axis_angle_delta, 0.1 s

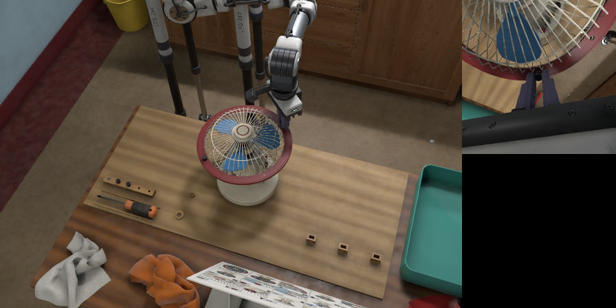R 590 360 220, 1 0 -100, -81 -59 0, 11. Base. Camera 1414 461 1297, -54 -17 -83, -19 98 -8

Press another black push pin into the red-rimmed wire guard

position: 0.0 -0.2 -0.3; rotation: 0.18 0.91 -0.36 0.1; gripper: 0.0
base: 0.0 0.0 0.0
